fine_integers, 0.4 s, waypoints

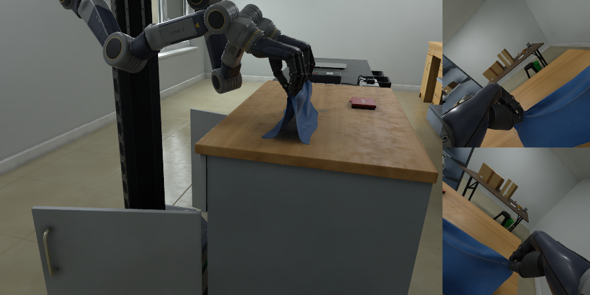R 663 171 975, 22 23 -95, 66 68 32, 0, tips 15 38 126, 22 49 125, 3 48 125, -13 47 121, -28 49 109. L 493 339 967, 23 24 -94, -66 -67 -33, 0, tips 15 -39 125, 22 -52 126, 4 -51 125, -13 -47 122, -27 -49 109. Camera 1360 -384 1151, -83 43 -35, 46 89 1
66295,17073,97476,11283,27635,4516,0,1533,3768,12583,2159,4949,12535,348,4821,12525,-1279,4693,12115,-2785,4936,10920,49328,33861,96681,-26103,10676,-1770,0,1489,-3923,12541,2212,-5189,12593,388,-5053,12534,-1268,-4668,12193,-2712,-4852,10929

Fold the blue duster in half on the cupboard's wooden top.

69617,20530,102274,10874,26443,7012,0,1624,5052,12208,2032,4334,12260,375,4645,12430,-1279,4688,12116,-2776,4933,10920,53734,38383,100290,-24524,10094,-2644,0,1588,-5070,12186,2081,-4389,12286,412,-4883,12498,-1269,-4663,12194,-2704,-4849,10929
